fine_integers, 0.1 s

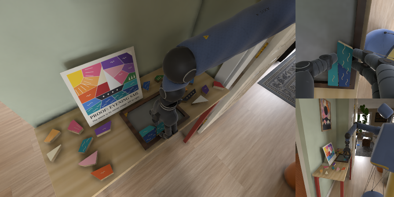R 562 47 38, 0 0 -100, -93 -38 0, 31, tips 0 -28 176, 15 26 178, -15 25 177. Base. Camera 308 216 629, 57 -21 -80, -26 -96 7
56206,4722,3760,26069,-17527,69,3067,0,-2765,17638,1517,2560,17751,-1517,2544,17743,0,0,0

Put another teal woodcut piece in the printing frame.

56017,4902,3654,26082,-17539,83,1577,0,-1950,17418,1517,1996,17599,-1517,1981,17606,0,2,1
